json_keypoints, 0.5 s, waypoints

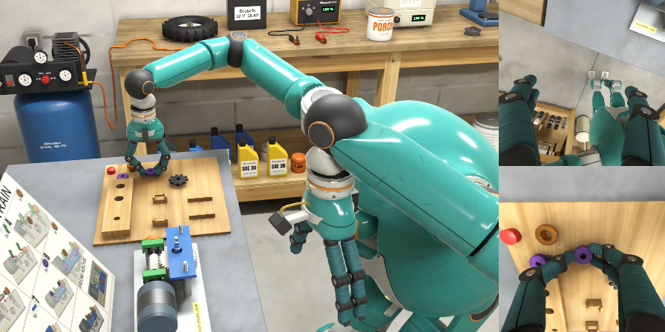R 464 -453 27, 0 0 -100, -97 23 0, 21, tips 0 -19 145, 12 18 146, -12 20 146. L 394 266 228, 0 0 -100, 0 -100 0, 126, tips 0 75 145, 12 -74 147, -12 -74 147. Base. Camera 716 741 742, -35 -79 -51, -91 41 -1
{"right": {"points": [463.5, -453.1, 147.2, 483.5, -457.9, 27.3, 443.8, -448.4, 27.2], "thumb": [0.0, -19.3, 145.0], "index": [11.5, 17.6, 146.5], "middle": [-11.5, 19.7, 146.0]}, "left": {"points": [394.2, 266.3, 348.0, 394.4, 193.2, 228.0, 394.2, 339.3, 227.9], "thumb": [0.0, 75.1, 145.4], "index": [11.5, -74.1, 146.5], "middle": [-11.5, -74.1, 146.5]}, "base": [0.0, 0.0, 0.000]}

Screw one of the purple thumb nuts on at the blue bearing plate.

{"right": {"points": [468.0, -410.2, 197.4, 480.1, -413.0, 77.4, 455.1, -408.3, 77.4], "thumb": [0.0, -9.9, 141.6], "index": [11.5, 9.6, 143.9], "middle": [-11.5, 12.9, 144.1]}}
